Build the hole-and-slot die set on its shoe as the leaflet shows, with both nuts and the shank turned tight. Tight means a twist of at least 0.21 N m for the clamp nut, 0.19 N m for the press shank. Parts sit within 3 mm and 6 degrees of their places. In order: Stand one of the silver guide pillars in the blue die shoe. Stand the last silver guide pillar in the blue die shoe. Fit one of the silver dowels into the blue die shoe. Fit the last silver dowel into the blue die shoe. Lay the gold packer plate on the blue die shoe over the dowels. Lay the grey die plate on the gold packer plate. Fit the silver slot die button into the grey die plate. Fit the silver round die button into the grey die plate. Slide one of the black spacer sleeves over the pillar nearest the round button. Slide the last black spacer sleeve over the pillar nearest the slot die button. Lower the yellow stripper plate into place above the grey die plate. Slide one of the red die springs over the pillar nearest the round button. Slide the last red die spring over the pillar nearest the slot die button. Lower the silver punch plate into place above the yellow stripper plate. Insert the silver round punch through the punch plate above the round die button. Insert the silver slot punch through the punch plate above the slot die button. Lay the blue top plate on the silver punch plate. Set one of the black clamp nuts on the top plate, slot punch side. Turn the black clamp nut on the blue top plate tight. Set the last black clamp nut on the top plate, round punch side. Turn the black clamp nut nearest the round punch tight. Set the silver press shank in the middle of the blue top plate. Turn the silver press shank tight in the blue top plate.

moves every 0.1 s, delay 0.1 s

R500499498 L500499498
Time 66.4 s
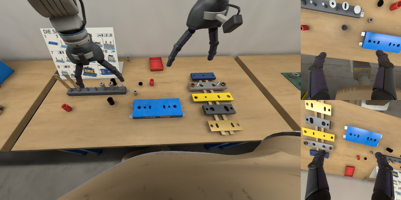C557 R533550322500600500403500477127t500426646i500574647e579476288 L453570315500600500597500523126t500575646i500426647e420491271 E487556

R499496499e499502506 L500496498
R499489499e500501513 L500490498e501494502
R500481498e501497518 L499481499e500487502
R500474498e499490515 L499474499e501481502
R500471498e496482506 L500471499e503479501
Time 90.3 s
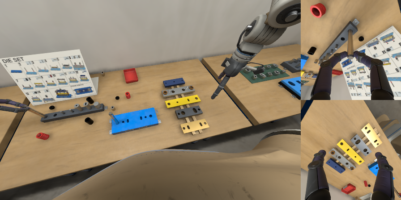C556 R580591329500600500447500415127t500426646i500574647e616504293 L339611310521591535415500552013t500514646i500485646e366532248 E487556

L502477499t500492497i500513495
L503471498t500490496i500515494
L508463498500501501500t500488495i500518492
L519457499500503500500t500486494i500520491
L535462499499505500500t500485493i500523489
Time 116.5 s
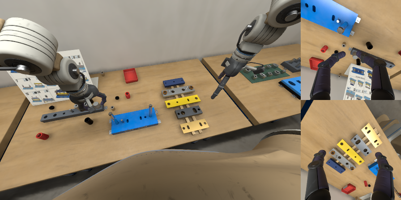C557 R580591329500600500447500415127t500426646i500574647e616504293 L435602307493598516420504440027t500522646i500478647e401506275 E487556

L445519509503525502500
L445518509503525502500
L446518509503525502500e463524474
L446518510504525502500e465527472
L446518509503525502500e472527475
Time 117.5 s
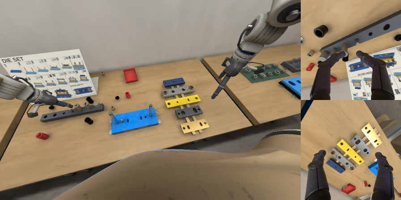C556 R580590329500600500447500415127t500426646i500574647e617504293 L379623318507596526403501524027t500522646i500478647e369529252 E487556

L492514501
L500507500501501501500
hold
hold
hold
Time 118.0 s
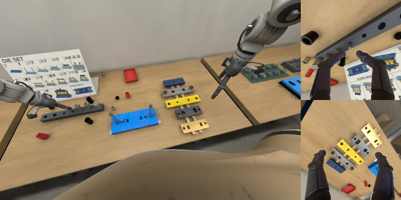C556 R580590329500600500447500415127t500426646i500574647e616504293 L377627319508596526404500528027t500522646i500478647e369531252 E487556

hold
hold
L502498499
hold
hold
L501499499
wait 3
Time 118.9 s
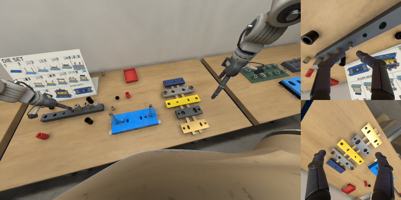C556 R580590329500600500447500415127t500426646i500574647e616504293 L378627319507596526404500528027t500522646i500478647e369531252 E487556

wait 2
L500504499
L500509499500501499500
L500514499
L500515499e502515504
L500513498
L500509498
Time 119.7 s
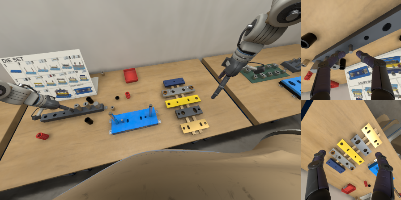C557 R580590329500600500447500415127t500426646i500574647e616504293 L378633319509596526404501529027t500522646i500478647e369535253 E487556

L500504499
hold
hold
hold
Lt500495500i500505500
hold
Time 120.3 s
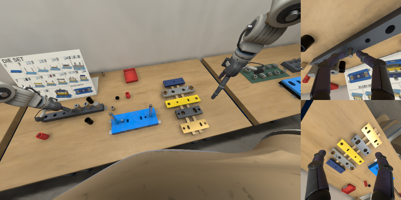C556 R580591329500600500447500415127t500426646i500574647e616504293 L377636319509596526404501529027t500522646i500479647e369538254 E487556

Lt500495500i500505500
Lt500495500i500505500
Lt500495500i500505500
Lt500495500i500505500
Lt500495500i500505500
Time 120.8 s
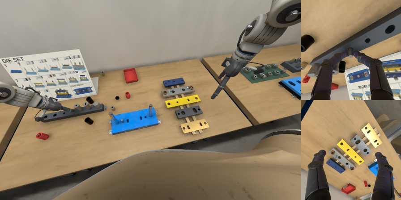C556 R580591329500600500447500415127t500426646i500574647e616504293 L377636319509596526404501529010t500513646i500486647e370538254 E487556

Lt500498499i500504499
Lt500495497i500509496
Lt500491495i500514493
Li500514493
Lt500490496i500514494
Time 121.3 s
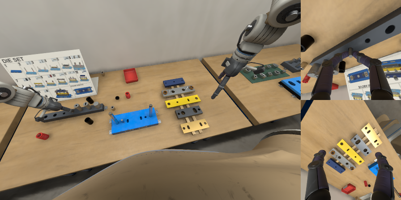C556 R580591329500600500447500415127t500426646i500574647e616504293 L377636319509596526404501529007t500511646i500488646e370538254 E487556

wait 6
L500494499
L500487499
L501479499
L501473498
L503465498
L508456498500502500500
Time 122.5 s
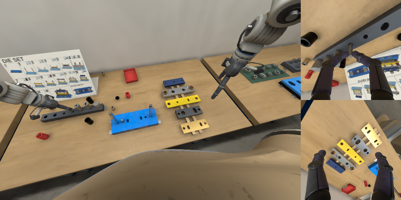C557 R580591329500600500447500415127t500426646i500574647e617504293 L378629319508596526404500529007t500511646i500488646e368534252 E487556

L519452498500504500500
L532458497499506500500
L543469496499508500500
L552481496499510500500e510486513
L555491495500511500500e513490518
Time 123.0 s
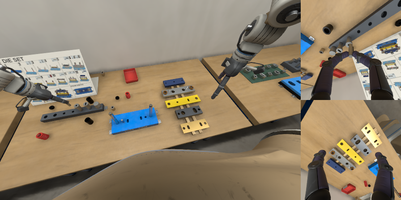C556 R580591329500600500447500415127t500426646i500574647e616504293 L390608318510596526407500536007t500511646i500488646e368524250 E487556

L557496494500512500500e515494521
L557498494499512499500e517496523
L557499494499512499500
L557499494500512499500
L557499495500511499500
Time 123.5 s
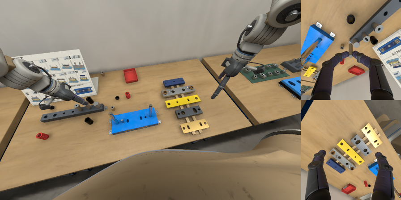C556 R580591329500600500447500415127t500426646i500574647e616504293 L418606316515596523416500554007t500511646i500488646e376520260 E487556

L557500495500511499500
L557499495500511499500
L555499494500511500500e535498526
L555499494500511500500e540496525
L556498494500512499500
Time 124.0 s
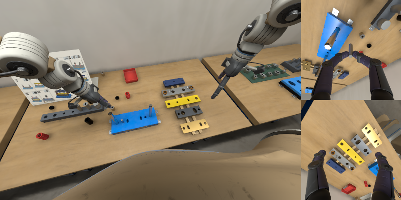C557 R580591329500600500447500415127t500426646i500574647e616504293 L448607314519596519428500570007t500511646i500488646e391520274 E487556

L555498495500511499500
L556501494500511499500
L554504494501511500500
L549512494501510500500
L541522495500509499500
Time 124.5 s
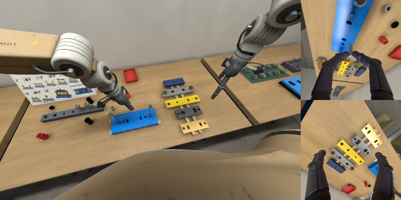C557 R580591329500600500447500415127t500426646i500574647e616504293 L477608312523596515444500583007t500511646i500488646e413520284 E487556

L530531496500506499500e531521507
L517536498501504499500
L508532499
L502523499
L499513499
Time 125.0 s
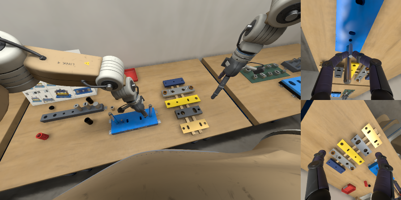C557 R580591329500600500447500415127t500426646i500574647e615504293 L491623310525596512453501588007t500511646i500488646e427531288 E487556

hold
hold
hold
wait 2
L498499498
hold
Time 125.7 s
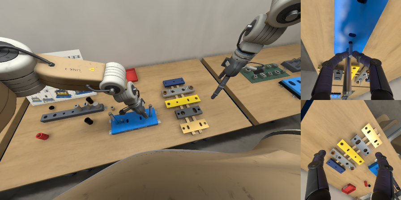C557 R580591329500600500447500415127t500426646i500574647e616504293 L491627311525596513453501588007t500511646i500488646e428534288 E487556

L498499498
hold
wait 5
L500501499499500500500
L500505499
L500506499499500500500
